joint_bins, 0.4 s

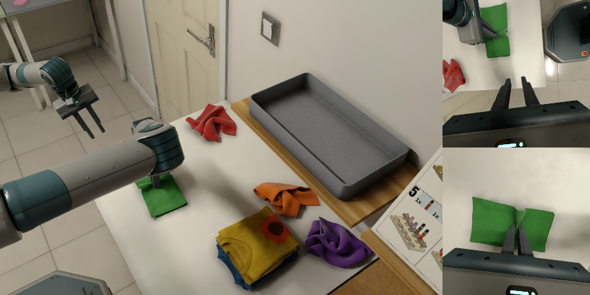R joints 88 1 -125 84 -89 54 -94, 569 50 27, 0 1 -100, 4 100 1, 8. L joints 38 48 -40 139 61 -107 158, 457 239 181, 21 -10 -97, -98 -1 -21, 29. Torso joints 779. Base. Camera 300 -798 1115, 37 58 -73, 84 -54 0

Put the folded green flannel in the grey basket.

139 131 134 137 136 137 129 9 128 128 128 128 128 128 128 58 128 128 128 128
